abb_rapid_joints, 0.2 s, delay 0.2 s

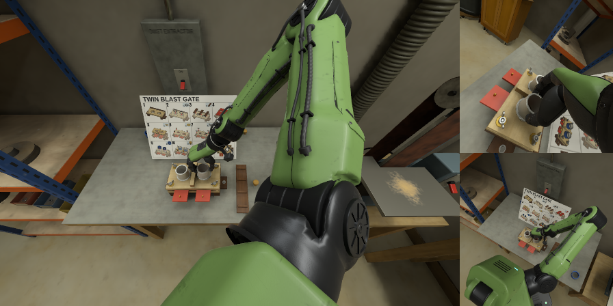R joints -43 124 131 -12 92, 395 -234 126, 0 0 -100, 75 67 0, 39, tips 16 17 124, 24 72 125, 7 70 125, -10 43 56. Torso joints 748. Base. Head -49 52. Camera 100 -57 636, 41 -47 -78, -75 -66 0
MoveAbsJ [-43.5,124.2,131.4,-12.5,92.4], vmax, fine, tool0;
g_MoveTo 39.3;
Set_thumb [16.4,17.0,124.4];
Set_index [23.7,72.1,125.2];
Set_middle [6.6,70.4,125.4];
Set_ring [-10.0,42.9,55.9];
Set_torso [747.7];
Set_base [0.0,0.0,0.0];
Set_head [-48.7,51.6];

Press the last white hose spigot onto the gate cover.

MoveAbsJ [-43.3,123.3,131.1,-13.0,91.1], vmax, fine, tool0;
g_MoveTo 24.9;
Set_thumb [17.4,35.3,121.2];
Set_index [22.7,63.5,123.5];
Set_middle [6.3,60.0,122.2];
Set_ring [-10.0,42.5,56.2];
